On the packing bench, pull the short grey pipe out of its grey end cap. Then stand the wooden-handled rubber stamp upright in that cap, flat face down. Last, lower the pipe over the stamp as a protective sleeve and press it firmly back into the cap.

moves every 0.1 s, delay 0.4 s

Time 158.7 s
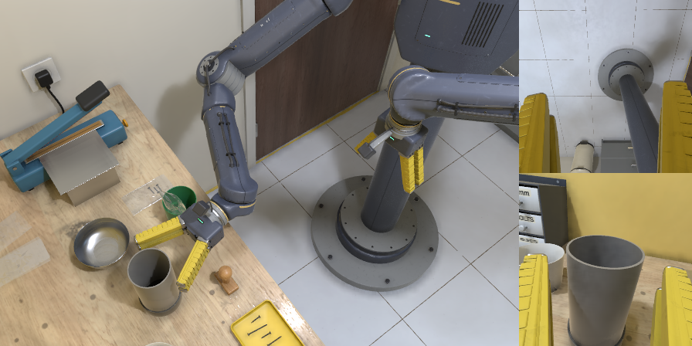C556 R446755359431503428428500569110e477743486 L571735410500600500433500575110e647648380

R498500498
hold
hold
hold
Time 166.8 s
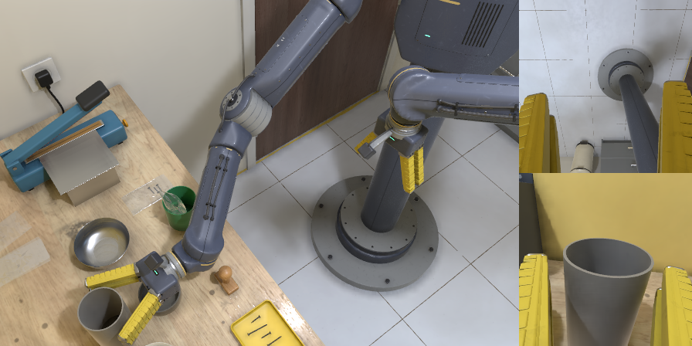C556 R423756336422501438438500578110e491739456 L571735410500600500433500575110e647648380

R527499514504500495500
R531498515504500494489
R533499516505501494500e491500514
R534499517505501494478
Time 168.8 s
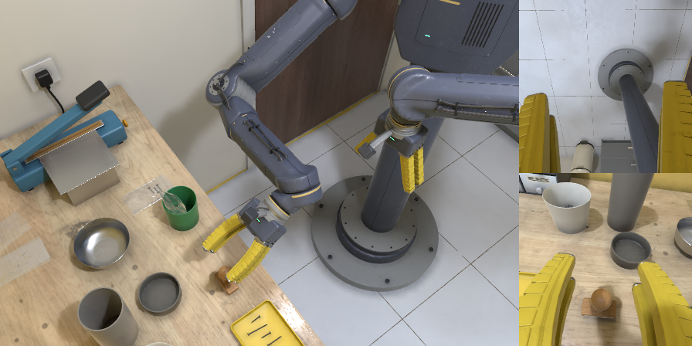C556 R481758365430549448441500580068e483742471 L571735410500600500433500575110e647648380

R501501501
hold
hold
hold
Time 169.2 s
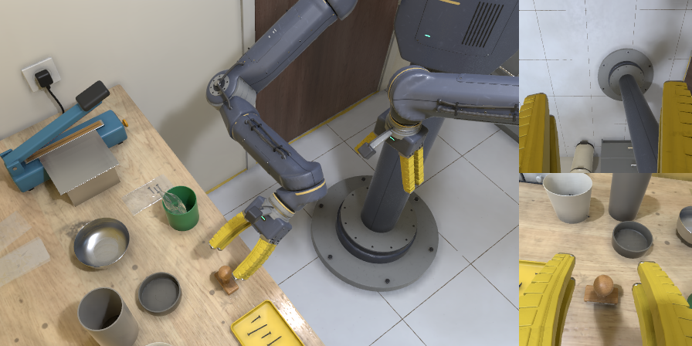C556 R483760366431552449441500581068e483742471 L571735410500600500433500575110e647648380

R500503500
R499505500
R499510500
R498513499500500500487e501504503
R497516498
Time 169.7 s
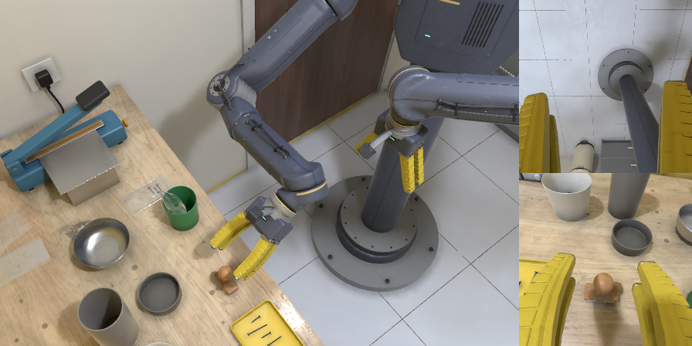C556 R484760366431553450441500581068e483742471 L571735410500600500433500575110e647648380

R496517497
R496518497
R496516497
R495514497
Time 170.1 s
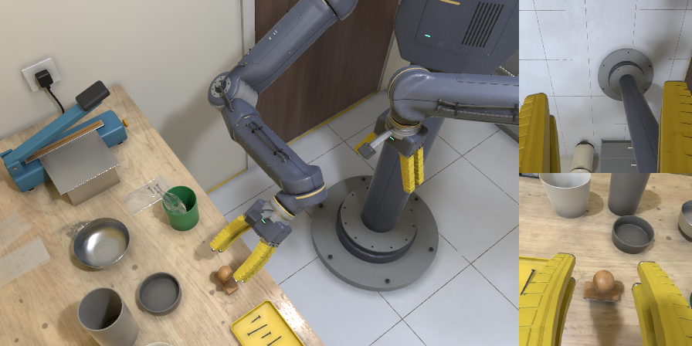C556 R483764366431553450441500581068e484744471 L571735410500600500433500575110e647648380

R495512496
R496509497
R497507498
R498505499
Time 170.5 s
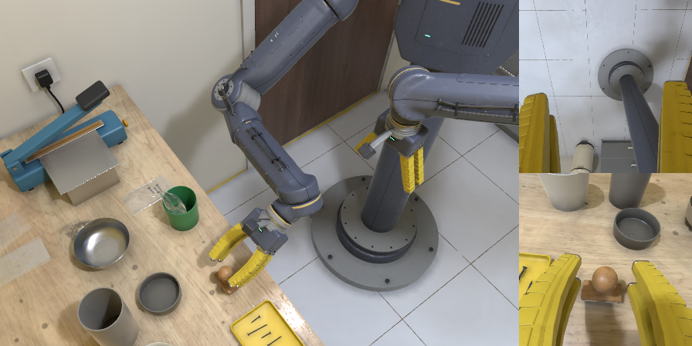C556 R481772365431553450441500581056e486748472 L571735410500600500433500575110e647648380

R499503499
hold
hold
R500500500500499500466
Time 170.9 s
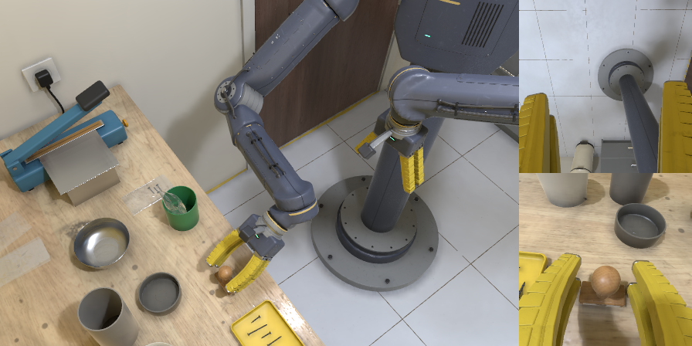C556 R479775364431553450441500581056e487749473 L571735410500600500433500575110e647648380

hold
R500500500
hold
hold
hold
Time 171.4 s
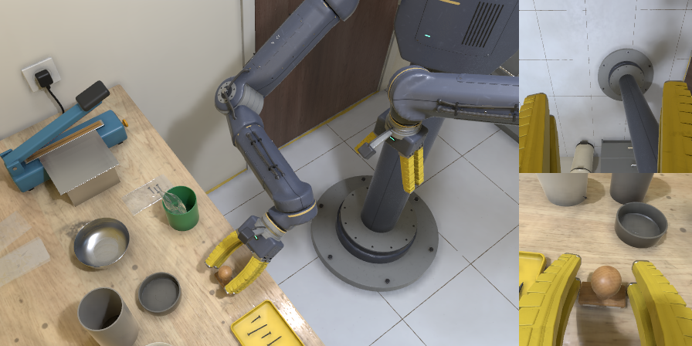C556 R479776363432553450441500580055e487750473 L571735410500600500433500575110e647648380

hold
hold
R500500500500500500494
hold
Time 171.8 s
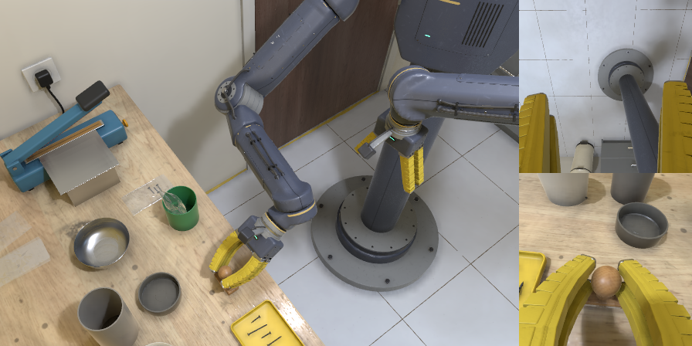C556 R479776363432553450441500580024e487750473 L571735410500600500433500575110e647648380

hold
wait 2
R500499500
R499497500e497496499
R499494500e496494498
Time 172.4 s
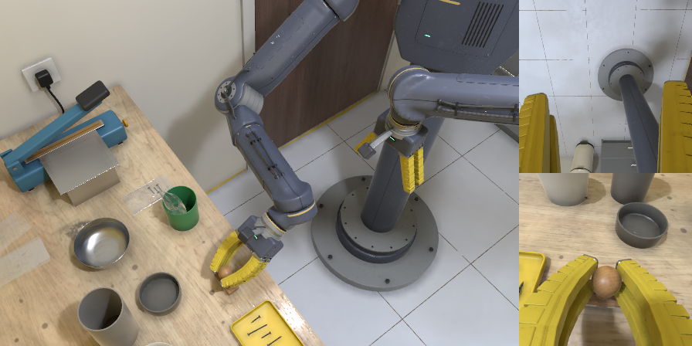C556 R479776363432553450441500580020e487750473 L571735410500600500433500575110e647648380

R499491500
R500490500500500500497
R499489500
R497489500
R495488499
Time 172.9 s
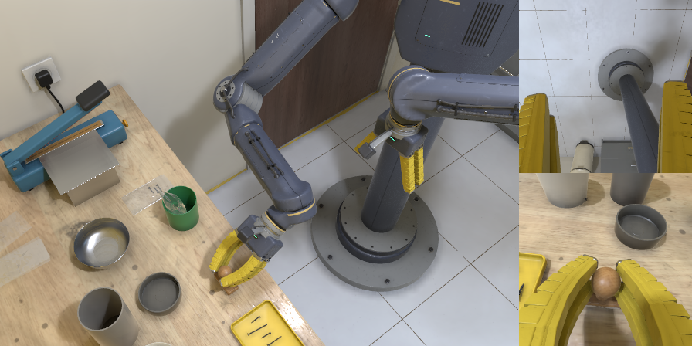C556 R479774363432553450441500580020e486748473 L571735410500600500433500575110e647648380

R494487499
R491487498
R487487497
R482489496
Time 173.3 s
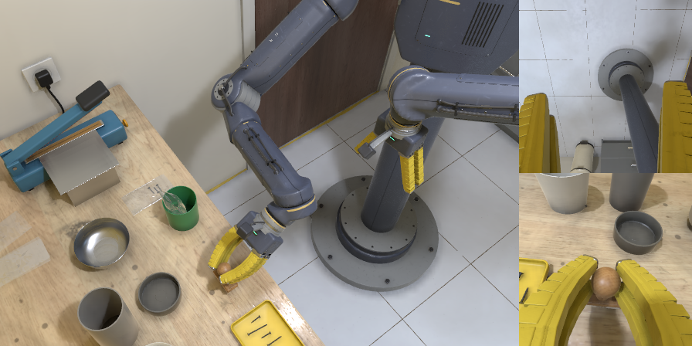C556 R478770363432553450441500580019e485746472 L571735410500600500433500575110e647648380

R478490495e493491501
R474493495e493491502
R470495494e494493502
R468497494e496495502
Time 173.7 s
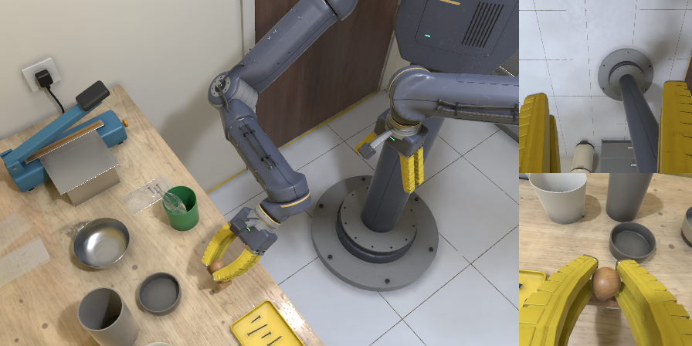C556 R474764362432553450441500580019e483743472 L571735410500600500433500575110e647648380

R467497494e496495502
R468499495e496496502
R469500495e499500501
R473503495e505507500
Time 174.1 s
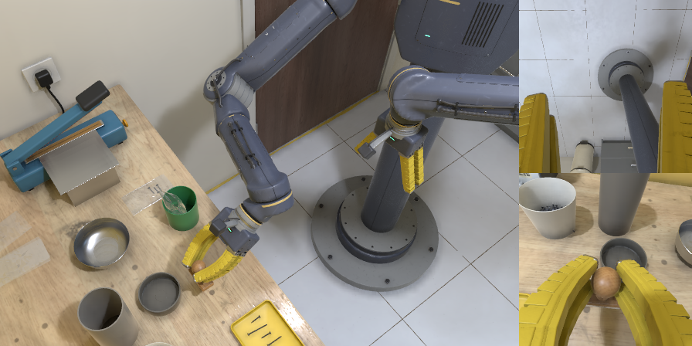C556 R462762360432553450441500581019e481740473 L571735410500600500433500575110e647648380

R478505496e509512498
R484507496e511512497
R488507496e509510497
R492506497e507507497
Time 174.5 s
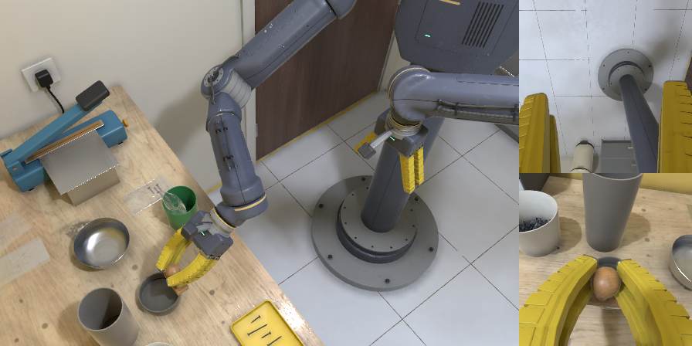C556 R449761358432553450441500581019e480740473 L571735410500600500433500575110e647648380

R495504499
R498503500
R499502500
hold
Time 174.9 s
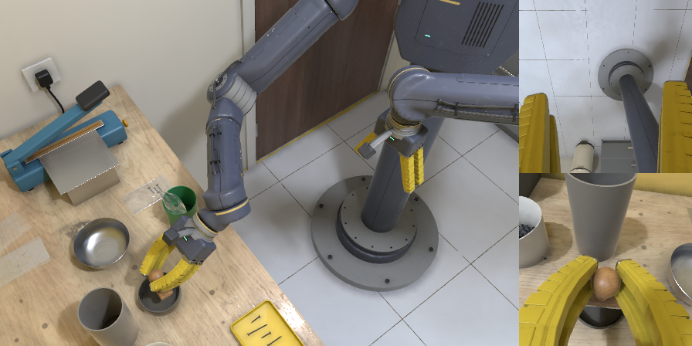C556 R442764356432553450441500580019e484744471 L571735410500600500433500575110e647648380

hold
hold
R500501500
R500502500
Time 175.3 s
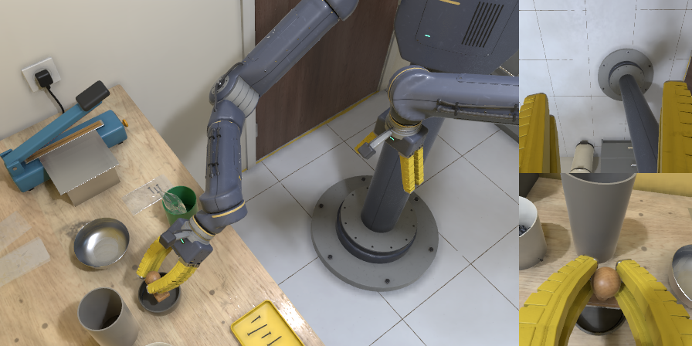C556 R441765356432553450441500580019e485745471 L571735410500600500434500575110e647648380

R500503501
R500503501
R500504500
R500505499
R500507499
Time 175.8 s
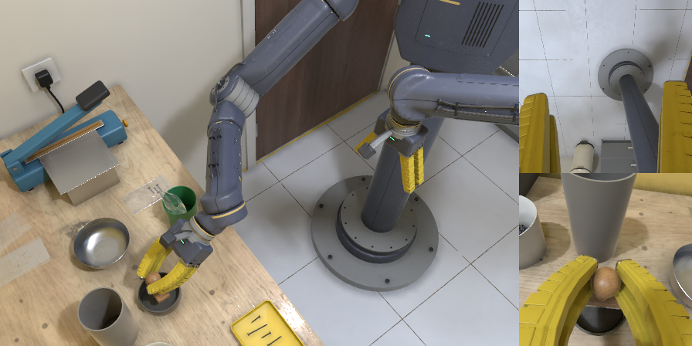C556 R441766356432553450441500580019e485745471 L571735410500600500433500575110e647648380

R501507499
R501507499
R501507499
R500508500
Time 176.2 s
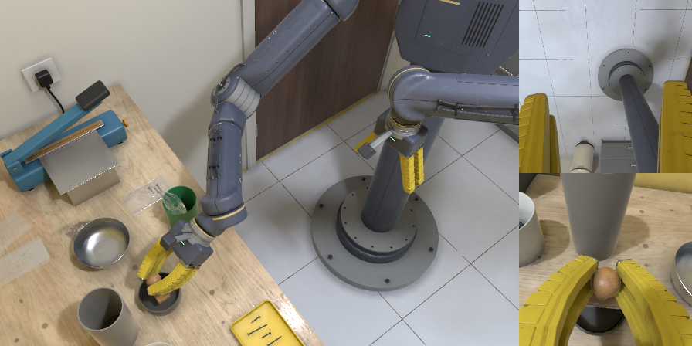C556 R441768356432553450441500580019e486746471 L571735410500600500433500575110e647648380

R500507499
R500506499
R500506500
R500506501
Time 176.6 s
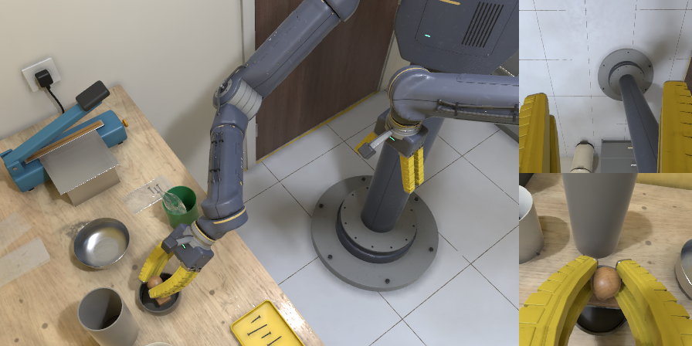C556 R441772355432553450441500580019e487748471 L571735410500600500433500575110e647648380

R500505501
R501503501
R501502500
R500501500
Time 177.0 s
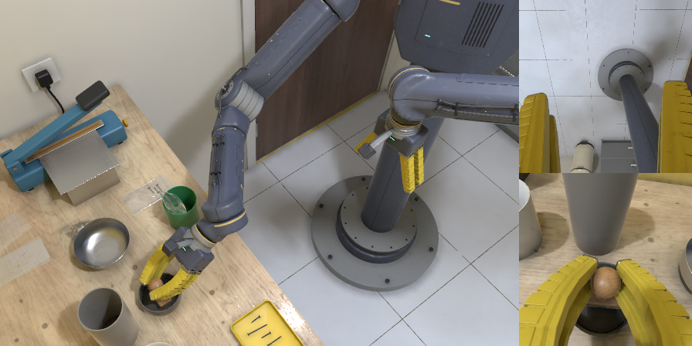C556 R441774355432553450441500580019e488749471 L571735410500600500433500575110e647648380

hold
hold
R500500500500500500527
hold
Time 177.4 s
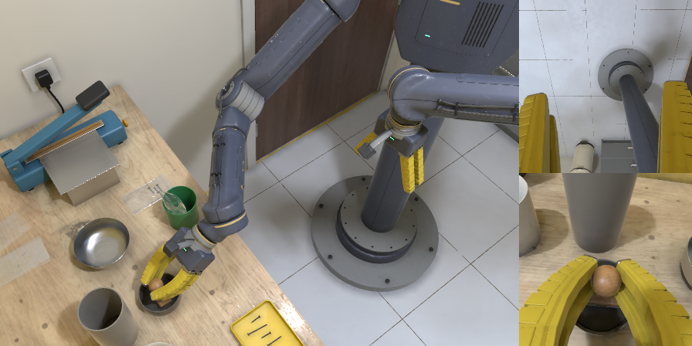C556 R441775356432553450441500580019e488749471 L571735410500600500433500575110e647648380

hold
hold
hold
hold
hold
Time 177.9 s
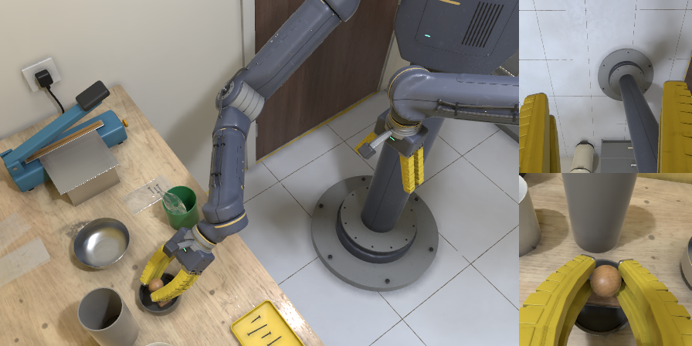C556 R441775356432553450441500580036e488749471 L571735410500600500433500575110e647648380

hold
R500499500
R501497500500500500540
R500494499499500500540
R500491499499500501540
R500488500499500502540
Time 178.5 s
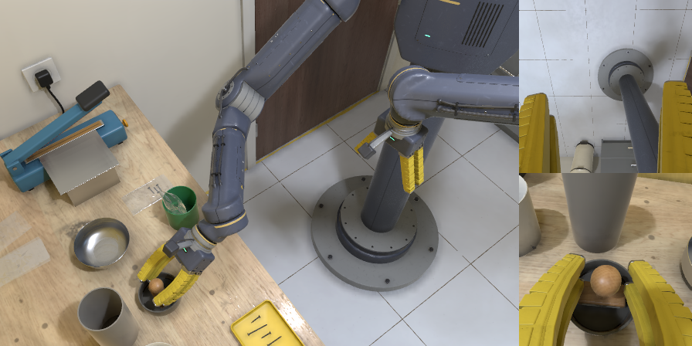C556 R441775356432553450441500580047e488749471 L571735410500600500433500575110e647648380

R500486501499500502540e494495502
R500484501498500502540e493494503
R500482500498500502530
R500481499498499503500
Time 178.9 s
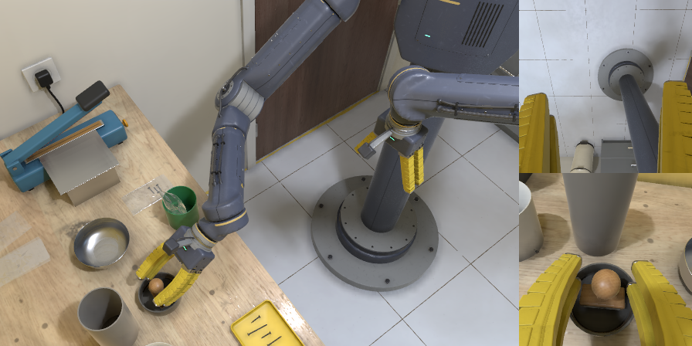C556 R442771355431551449441500580067e488748471 L571735410500600500433500575110e647648380

R499481499498499503500
R497482498497500503500
R495483495497500503500
R493486493497500504500
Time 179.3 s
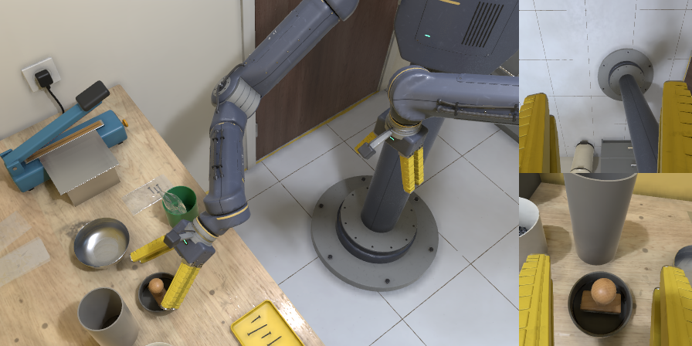C556 R442765355430548448440500580110e486747472 L571735410500600500433500575110e647648380

R492489491497499504500
R491492488497499504500
R489494486497499504500
R487497484498500504500
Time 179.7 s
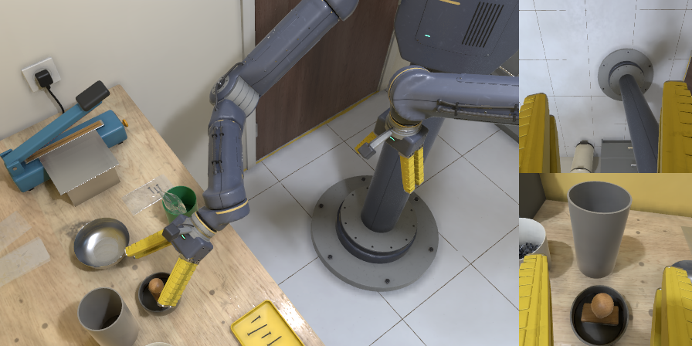C556 R440757354428542445440500580110e485745471 L571735410500600500433500575110e647648380

R484498484497500503500e505494486
R483500483497499503500
R483502484497499503500
R484502484498499503500
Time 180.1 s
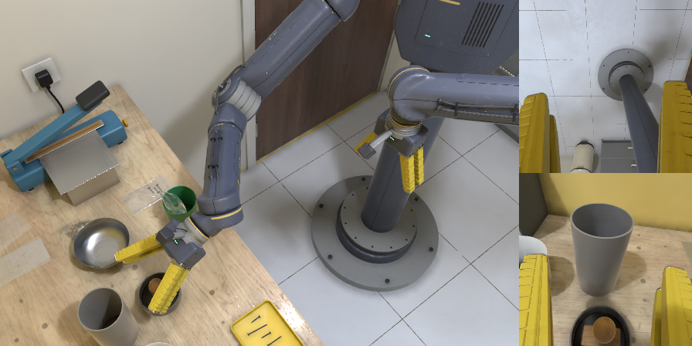C556 R435755348426536443439500579110e487744467 L571735410500600500433500575110e647648380

R485502485498500503500
R486501487498500503500
R488503489
R490502492499499502500
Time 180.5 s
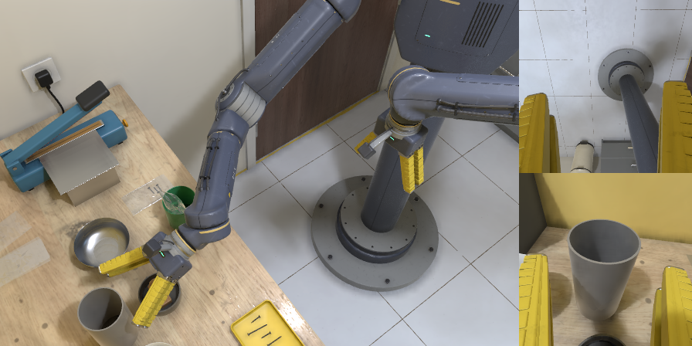C556 R428755341425531441438500579110e490742460 L571735410500600500433500575110e647648380

R493503494
R495502496499500501500
R497501497
hold
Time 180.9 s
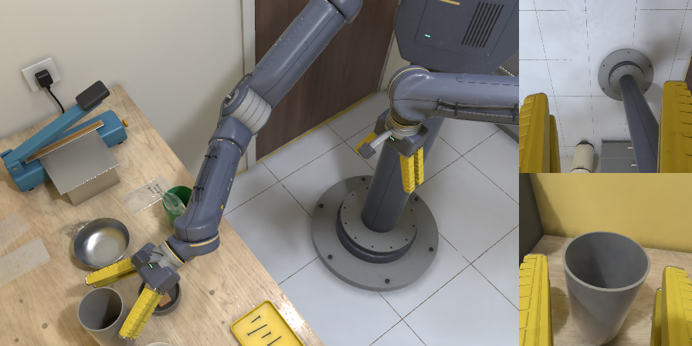C556 R423756337424528441438500579110e492740455 L571735410500600500433500575110e647648380

hold
hold
R500501500500500500460
R500501500500500500460
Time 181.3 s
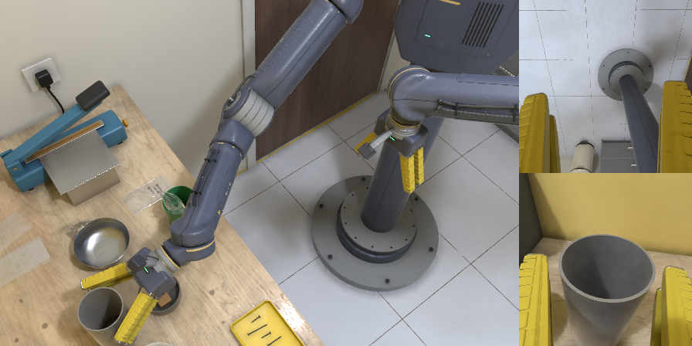C556 R421756335424526440438500579110e494738452 L571735410500600500433500575110e647648380

R500500500500500500460
R500500500500500500460
R500500500500500500460
R500500500500500500460
R500500500499500500490
R500500500499500500490
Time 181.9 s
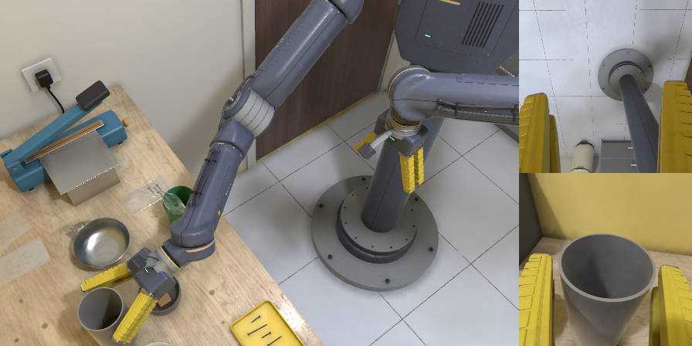C556 R421757335424526440438500579093e494738452 L571735410500600500433500575110e647648380

R500500500500500500490
hold
hold
hold
